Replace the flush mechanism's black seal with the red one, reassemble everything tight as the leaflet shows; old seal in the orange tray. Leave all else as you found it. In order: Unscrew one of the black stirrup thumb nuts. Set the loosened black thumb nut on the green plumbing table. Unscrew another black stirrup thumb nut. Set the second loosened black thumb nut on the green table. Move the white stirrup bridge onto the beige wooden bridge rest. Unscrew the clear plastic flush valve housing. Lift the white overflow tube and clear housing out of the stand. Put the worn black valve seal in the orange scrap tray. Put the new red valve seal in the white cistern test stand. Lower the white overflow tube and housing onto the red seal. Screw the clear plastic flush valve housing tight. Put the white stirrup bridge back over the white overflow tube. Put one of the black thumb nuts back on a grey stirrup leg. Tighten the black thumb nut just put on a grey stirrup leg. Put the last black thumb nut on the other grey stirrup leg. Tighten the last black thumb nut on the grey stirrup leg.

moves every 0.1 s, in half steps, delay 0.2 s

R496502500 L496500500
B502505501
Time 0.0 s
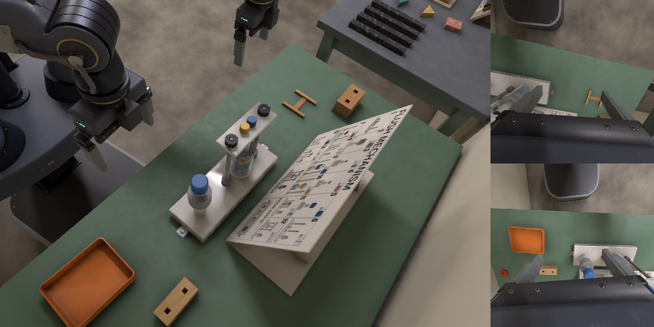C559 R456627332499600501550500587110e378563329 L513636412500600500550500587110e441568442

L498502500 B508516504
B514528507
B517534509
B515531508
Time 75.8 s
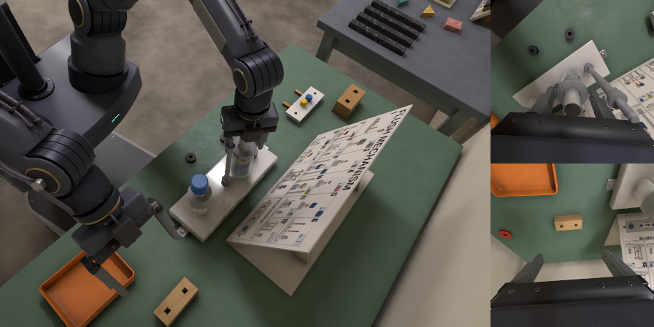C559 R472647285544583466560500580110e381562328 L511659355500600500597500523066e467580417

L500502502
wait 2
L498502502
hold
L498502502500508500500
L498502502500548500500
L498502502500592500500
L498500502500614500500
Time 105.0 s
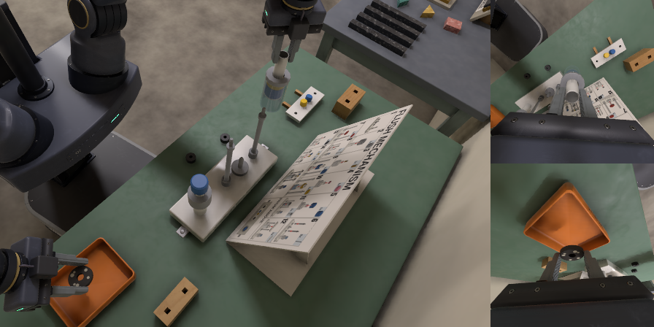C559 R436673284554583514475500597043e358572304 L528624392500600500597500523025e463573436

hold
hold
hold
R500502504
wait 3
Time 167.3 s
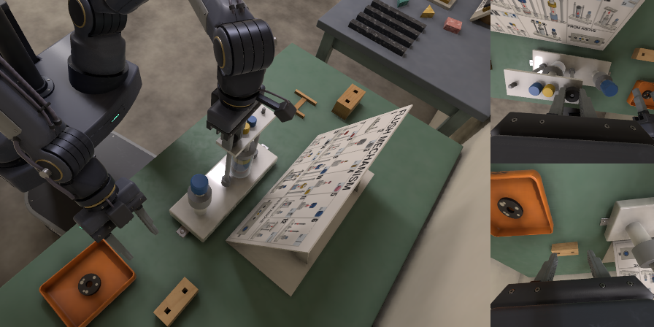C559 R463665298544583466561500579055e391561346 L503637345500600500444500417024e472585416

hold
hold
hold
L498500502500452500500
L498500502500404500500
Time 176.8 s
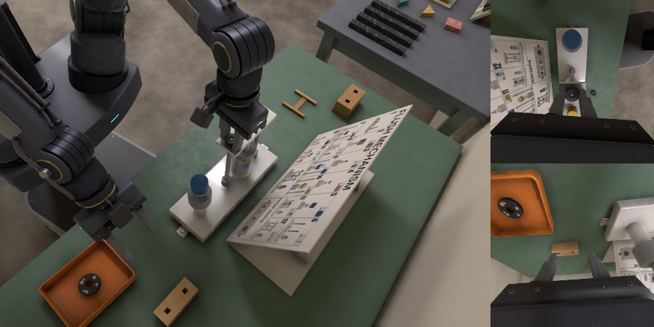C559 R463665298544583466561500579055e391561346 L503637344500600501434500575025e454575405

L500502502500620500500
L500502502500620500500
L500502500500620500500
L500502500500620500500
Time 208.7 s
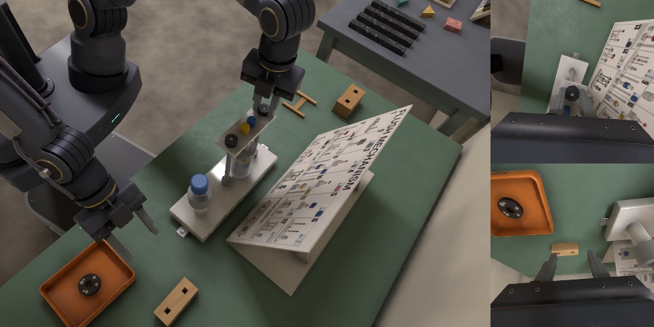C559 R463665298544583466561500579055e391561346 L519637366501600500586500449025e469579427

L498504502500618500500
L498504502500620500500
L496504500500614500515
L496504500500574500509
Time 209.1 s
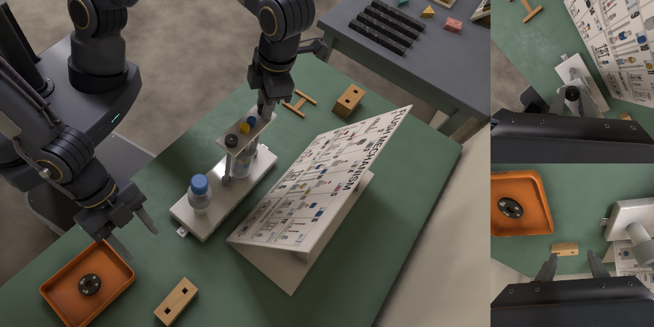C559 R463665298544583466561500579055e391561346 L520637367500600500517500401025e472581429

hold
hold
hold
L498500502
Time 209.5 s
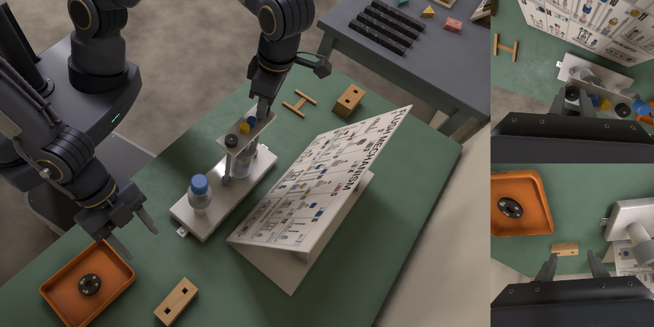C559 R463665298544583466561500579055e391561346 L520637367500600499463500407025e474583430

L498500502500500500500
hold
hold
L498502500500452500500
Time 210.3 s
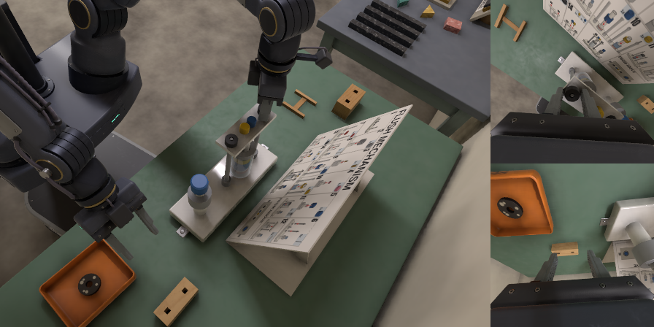C559 R463665298544583466561500579055e391561346 L519638367500600500506500400034e473582429

L496500502500382500500
L496500502500380500500
L498502502500382500500
L498502502500378500500
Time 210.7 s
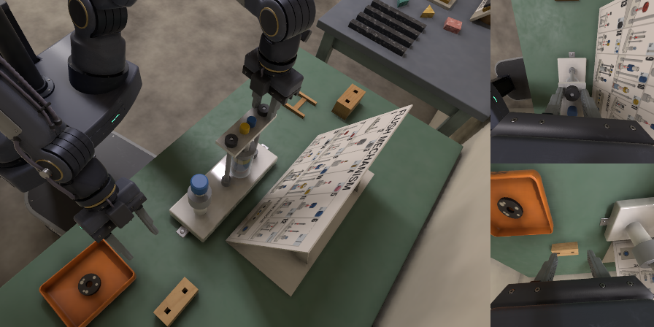C559 R463665298544583466561500579055e391561346 L519637366500600500580500440034e470579427

L498502502500382500500e492494488
L498502502500380500500
L498502500500380500500
L496500500500382500500
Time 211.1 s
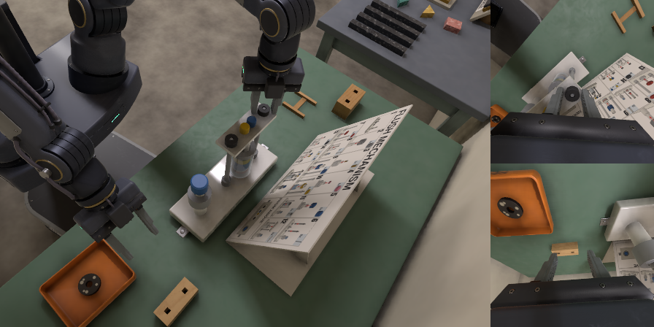C559 R463664298544583466561500579055e391561346 L520637366500600500598500522034e467577425

L498500500500380500500
L498502502500380500500
L498502502500380500500
L496502502500382500500
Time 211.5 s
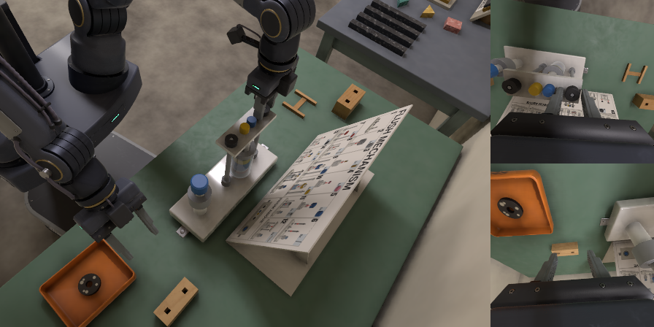C559 R463665298544583466561500579055e391561346 L520637366500600500547500588034e464576422

L496502500500380500500
L496504500500380500500
L498502502500380500500
L498502502500380500500
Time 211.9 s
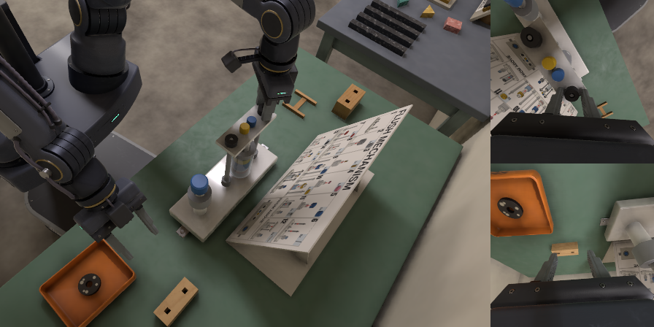C559 R463665298544583466561500579055e391561346 L520637366500600500464500593034e461575419

L498502500500388500483
L498502500500426500500
L500500500500466498500
hold
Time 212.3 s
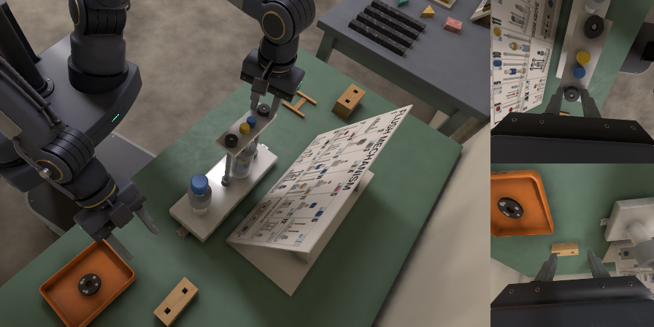C559 R463665298544583466561500579055e391561346 L520638367499600500407499538034e459574415

L498502502
hold
L498502502500500500500
hold
hold
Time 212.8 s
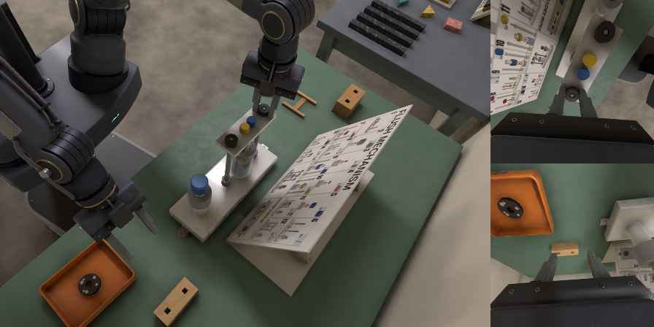C559 R463665298544583466561500579055e391561346 L520637366500600500405500530025e458574414

L498502502500548500500
L498502502500594500500
L498502502500614500500
L498502502500616500500
L498502502500618500500
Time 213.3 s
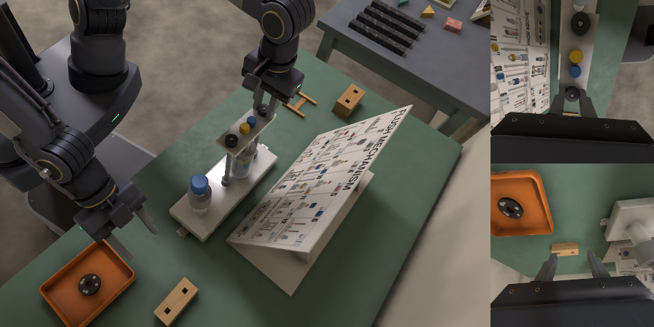C559 R463665298544583466561500579055e391561346 L520637366500600500426500567025e459574416

L498502502500620500500
L498504502500618500500
L498504502500616500500
L498504500500618500500
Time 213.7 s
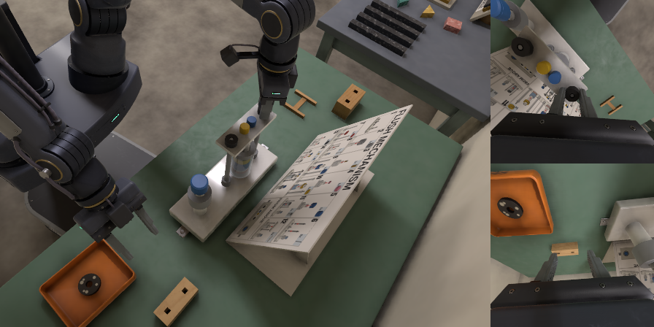C559 R463665298544583466561500579055e391561346 L520638366500600500502500600025e462575419

L498504500500620500500
L498504500500618500500
L496504500500618500500
L496504500500618500500
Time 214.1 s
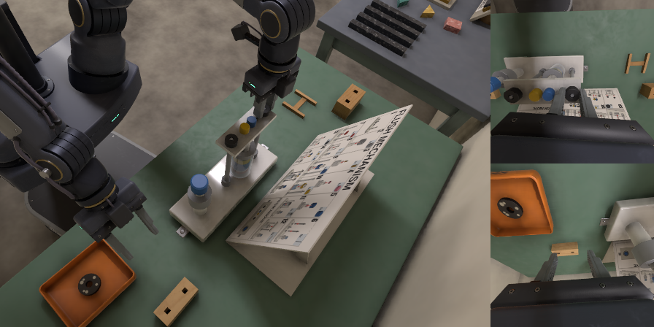C559 R463665298544583466561500579055e391561346 L520638366500600500577500564025e465576422

L496504500500618500500
L496504500500618500500
L496504500500616500500
L496504498500618500500
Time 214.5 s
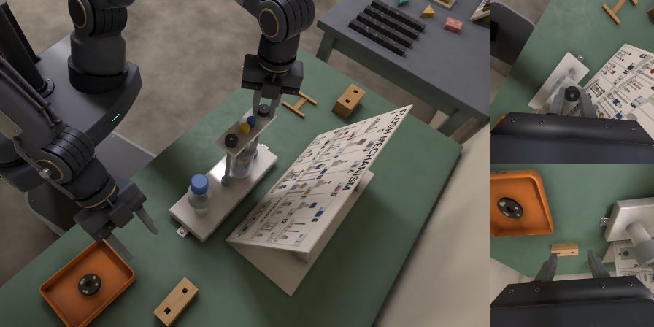C559 R463665298544583466561500579055e391561346 L520638366501600500599499484025e467578425

L496504498500620500500
L496504498500618500500
L496504500500612500500e518516510
L498504500500588500500
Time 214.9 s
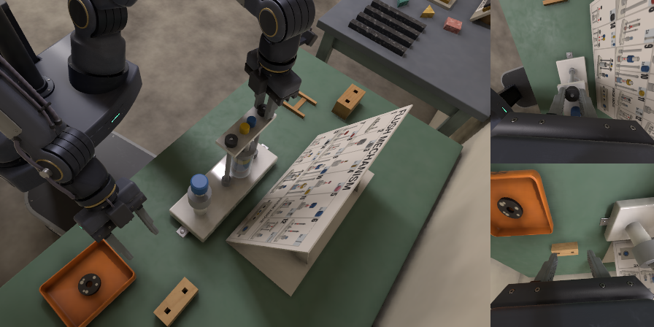C559 R463665298544583466561500579055e391561346 L519638366500600500553500415025e470580428

L498504500500562500500
L498504500500546500490
L498504500500542500500
L498504500500528500500
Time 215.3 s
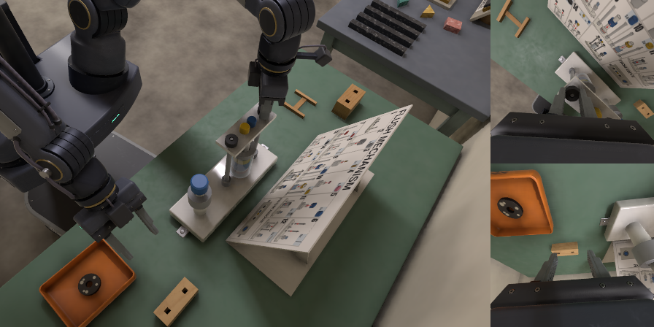C559 R463664298544583466561500579055e390561346 L520638367500600500498500400025e473582429

hold
hold
hold
hold
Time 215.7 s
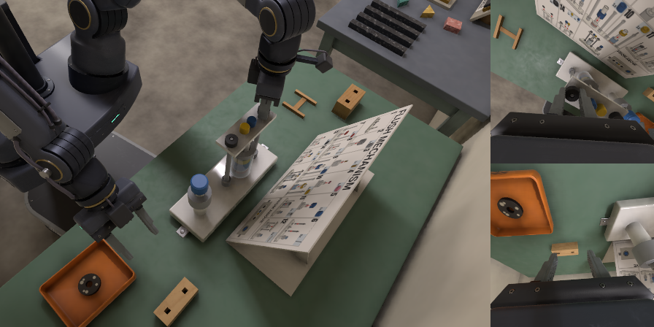C559 R463665298544583466561500579055e391561346 L520638367500600500484500401024e474583430

L496504500500502500515
L496504500500502500511
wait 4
L498488502
L500466502
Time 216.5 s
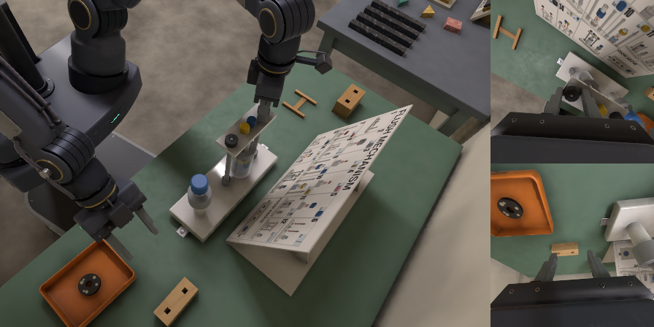C559 R463665298544583466561500579055e391561346 L520638367500600500483500402035e474583430

L496452504500492500500
L490452508500476502500
L482464514500454504540
L474478518500432506540
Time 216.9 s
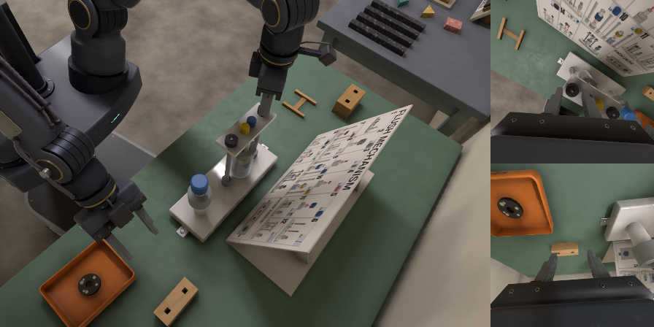C559 R463665298544583466561500579055e390561346 L520632367500600500484500401035e473582429

L468488522498418508540
L468488522496414508540
L468488522496412508540
L470490518496414508535
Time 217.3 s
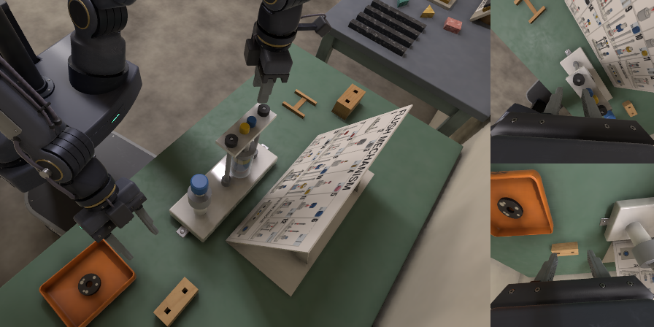C559 R463665298544583466561500579055e391561346 L515626370496600498528499404035e469578432

L470490516494414508500
L470488518492412506500
L470488520492414504500
L472488520492414502500
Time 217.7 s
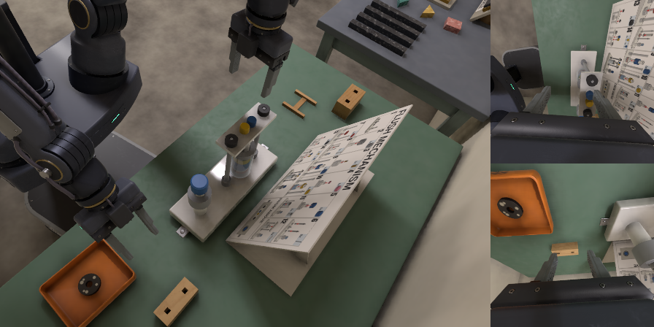C559 R463665298544583466561500579055e391561346 L509624373494599491580500440080e462572438

L474488520492416502500
L476490520492418500500
L478492516494430500500
L482494514496446500500
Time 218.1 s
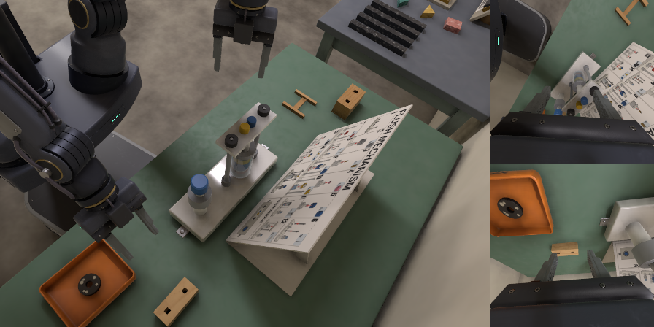C559 R463665298544583466561500579055e391561346 L504621377500599483600499498080e452567446

L490498508498468500500
L496500504498486500500
hold
hold
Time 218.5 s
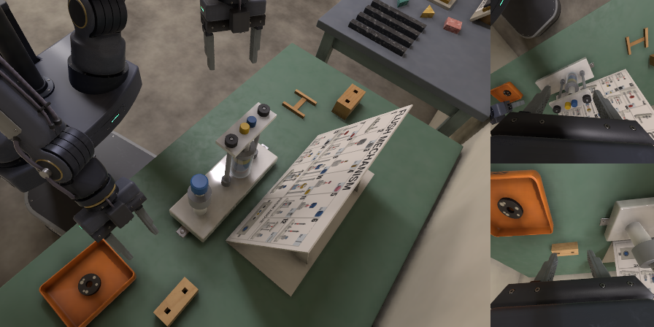C559 R463665298544583466561500579055e391561346 L501619380507598481593500535080e445564451

hold
hold
hold
hold
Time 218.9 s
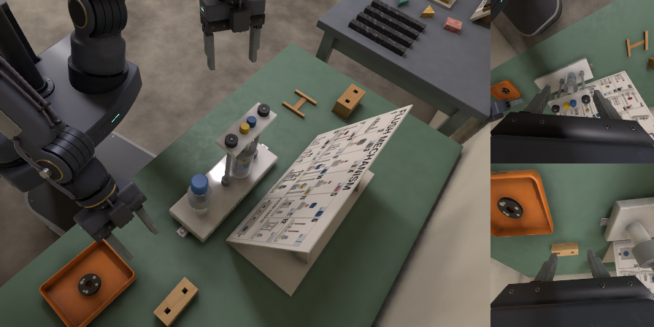C559 R463665298544583466561500579055e391561346 L501619380508598481592500539080e445564451

hold
hold
hold
hold
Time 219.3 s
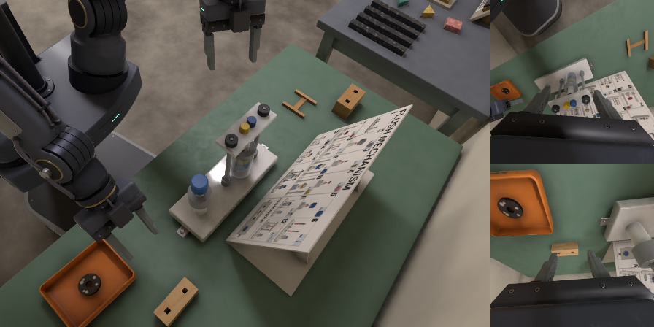C559 R463665298544583466561500579055e391561346 L501619380508598481592500539080e445564451

hold
hold
hold
hold
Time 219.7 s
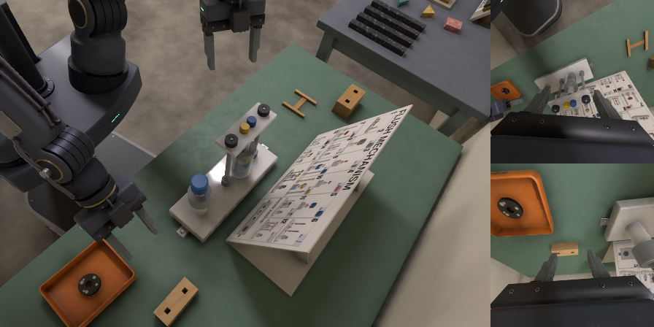C559 R463665298544583466561500579055e391561346 L501619380508598481592500539080e445564451

done
